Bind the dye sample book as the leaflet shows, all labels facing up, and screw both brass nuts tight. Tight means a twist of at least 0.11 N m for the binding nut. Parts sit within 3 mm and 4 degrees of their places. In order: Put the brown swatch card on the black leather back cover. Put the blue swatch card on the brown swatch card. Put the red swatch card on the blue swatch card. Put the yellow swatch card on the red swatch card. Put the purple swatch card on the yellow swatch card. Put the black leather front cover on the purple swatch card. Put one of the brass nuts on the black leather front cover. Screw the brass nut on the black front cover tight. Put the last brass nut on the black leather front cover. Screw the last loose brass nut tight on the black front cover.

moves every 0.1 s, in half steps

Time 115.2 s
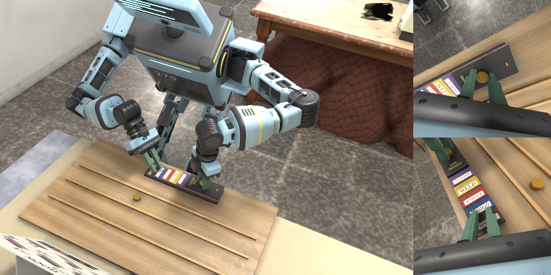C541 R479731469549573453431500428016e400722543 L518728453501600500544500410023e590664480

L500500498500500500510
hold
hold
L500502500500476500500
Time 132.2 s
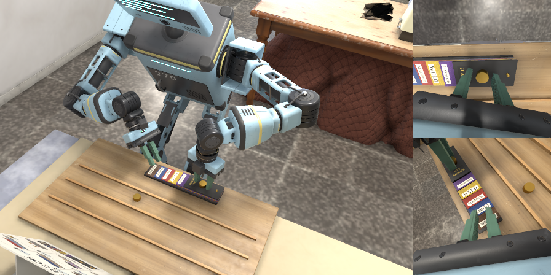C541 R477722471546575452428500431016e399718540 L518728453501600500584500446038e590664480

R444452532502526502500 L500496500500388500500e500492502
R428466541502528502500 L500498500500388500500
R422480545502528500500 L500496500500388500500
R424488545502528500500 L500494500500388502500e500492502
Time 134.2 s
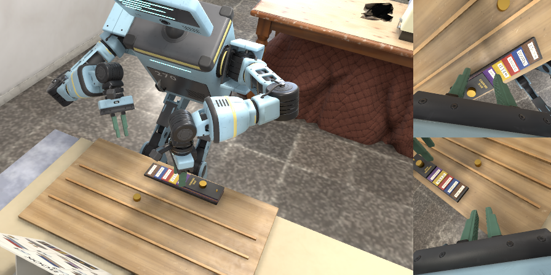C541 R447713488524577441407500462016e381716553 L497718449501600500464500593046e569655474

L448500490500462502500
L448502490500462502500
L446502490500462500500
L446502490498462500500
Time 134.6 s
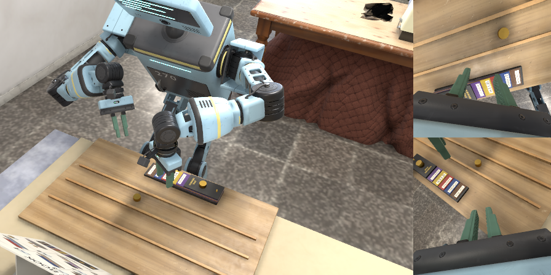C541 R448712488524577441407500462016e381716553 L486719447500600501439500579046e558655473

L448502490498462500500e444492500
L450504492500464500500
L452506492500466500500
L458510492500470500500
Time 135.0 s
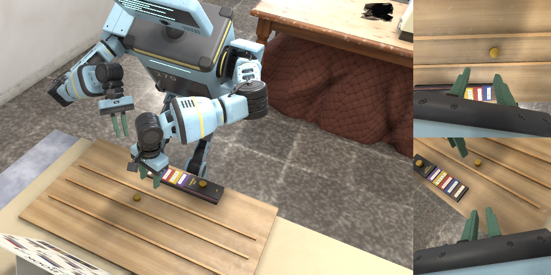C541 R447712488524577441407500462016e381716553 L475719445501600500420500560046e546654473

L466514492500474500500
L474516494500476500500
L482518496500480500500
L488518498498484502500
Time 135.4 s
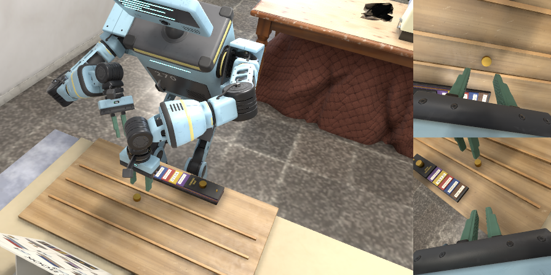C541 R447712488524577441407500462016e381716553 L469723444501600501411500545046e539656473

L494520498
L498520500500498500500
hold
L500504500
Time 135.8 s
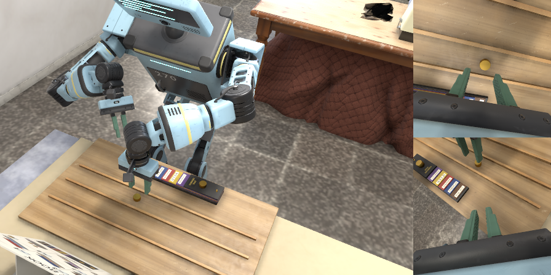C541 R447713488524577441407500462016e381716553 L468726444500600500409500541046e538658472

L500500500
hold
L498502498500500500492
L494510494
L492520490
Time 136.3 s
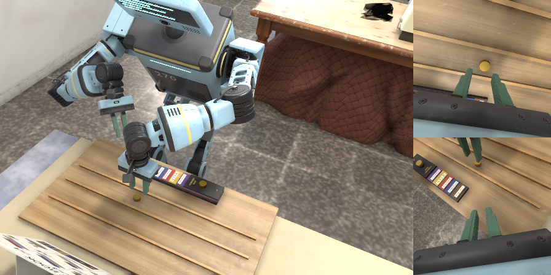C541 R448712488524577441407500462016e381716553 L468727443500600500409500541038e538659472

L492526490
L494528492
L496524496
L498520500
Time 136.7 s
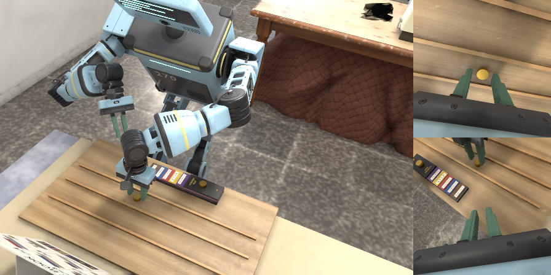C541 R447713488524577441407500462016e381716553 L466733441500600500409500541038e535662472

L500514500
L500508500
L500504500
hold
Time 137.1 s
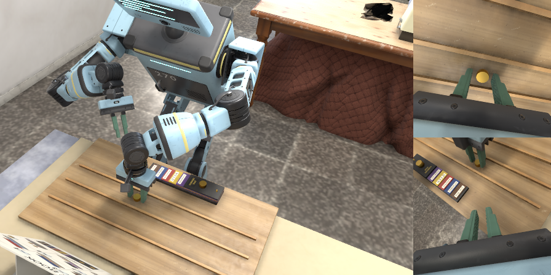C541 R447712488524577441407500462016e381716553 L466735441500600500409500541038e535663472

L500500500500500500462
hold
L500500500
hold
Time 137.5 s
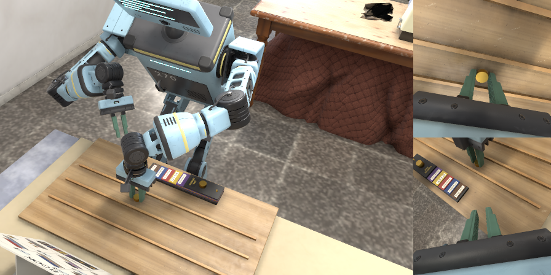C541 R447712488524577441407500462016e381716553 L466735441500600500409500541024e535663472

hold
hold
R512502494500498500500 L500488500
R524504486500494500500 L500474500
R538504478498488500500 L500456500
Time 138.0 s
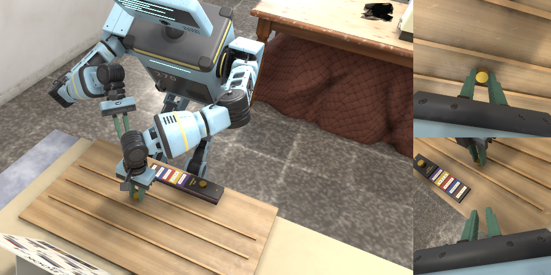C541 R449713487525577441408500461016e383716551 L466733441500600500409500541024e535662472

R546504472498484500500 L506446500
R560506464498478498500 L524438504
R570508459498476498500 L546442508
R576510457498474498500 L572462511e576468501
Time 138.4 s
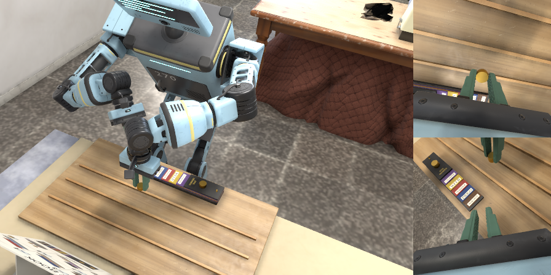C541 R462714479534576445415500447016e390716545 L471720442500600500409500541024e542656473

R576514457498474498500 L594484515e596476503
R564526463498478498500 L604496517e604484507
R550536472498480498500 L604498517
R534542482498482498500 L602500515
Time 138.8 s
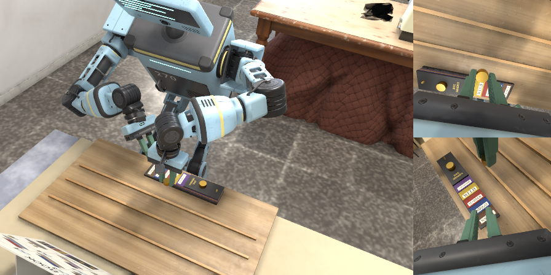C541 R476720471544575451425500433016e399717539 L492718445500600500409500541024e563652474

R520542490498486500500 L602500515
R508540496 L598500515
R502532500500498500500 L592500515
R500524500 L584500515
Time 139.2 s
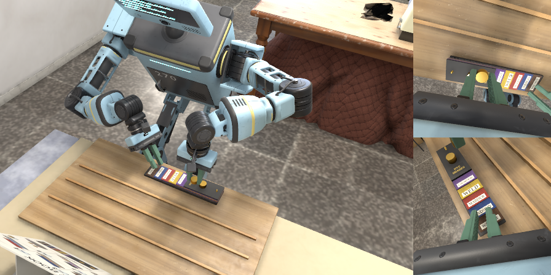C541 R479728470548575453430500429016e400720541 L513718448500600500409500541024e583654479

R498518500 L574502513e568522529
R500516500 L564504509e556528524
R500512500 L554508508e548520524
R500510500 L540514506
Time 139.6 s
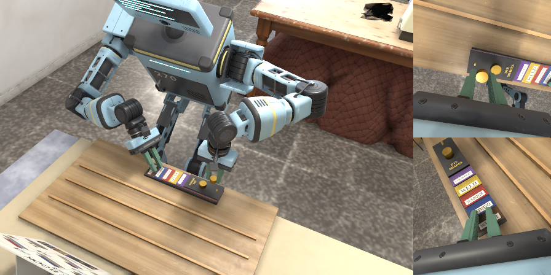C541 R479731470548575453430500429016e400722542 L526719450500600500409500541024e596658485

R500512500500500500500 L526518504
L514520502
L506516500
R498512502 L500510498
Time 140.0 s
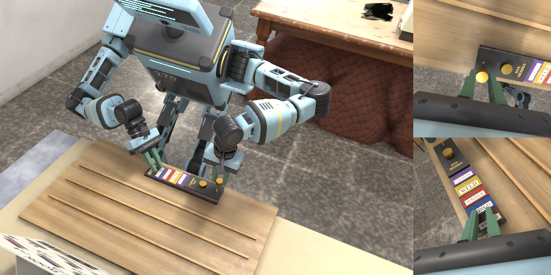C541 R479731470548574453430500429016e400722542 L531723451500600500409500541024e599660487

hold
hold
hold
hold
L496500490
